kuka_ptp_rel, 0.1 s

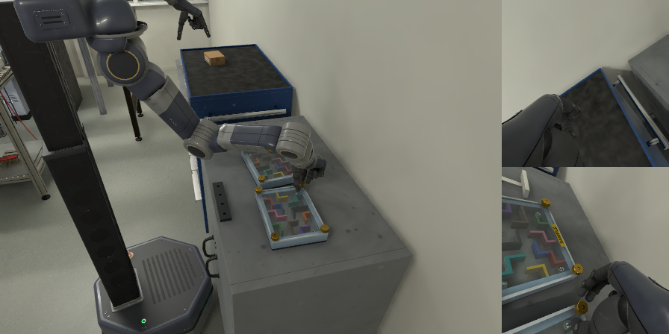R joints 9 35 49 83 11 -102 -80, 469 -402 50, 0 0 -100, 88 48 0, 30, tips 15 24 125, 24 69 125, 6 69 125, -10 40 66, -22 39 59. L joints 87 93 -65 122 88 -77 30, 402 291 302, 0 0 -100, -99 12 0, 71, tips 15 12 123, 15 -104 124, 6 -44 74, -10 -41 66, -21 -39 60. Torso joints 690. Base. Camera 17 -979 643, 36 72 -60, 90 -44 0

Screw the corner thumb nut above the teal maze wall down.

R: GRIP(24.7)
R: SET_thumb({thumb_x -0.1, thumb_y 5.0, thumb_z 0.0})
R: SET_index({index_x 0.0, index_y -3.1, index_z 0.0})
R: SET_middle({middle_x 0.0, middle_y -3.1, middle_z 0.0})
L: GRIP(71.1)
